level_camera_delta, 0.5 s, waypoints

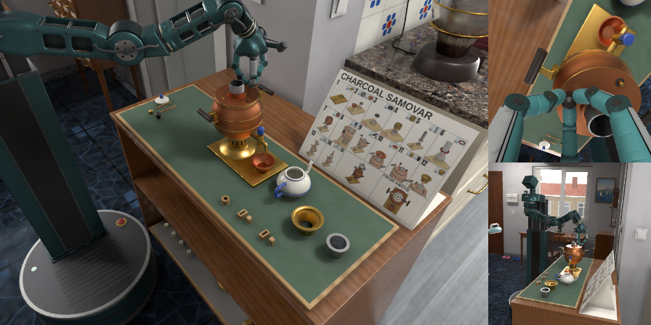R 20 521 941, 2 100 1, -78 2 -62, 11, tips 0 -14 151, 12 7 151, -12 7 151. Base. Camera 778, 0 67 74, 100 0 0

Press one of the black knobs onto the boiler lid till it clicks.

R500508500500500500518t499529481i466480470m535476466 B500500500
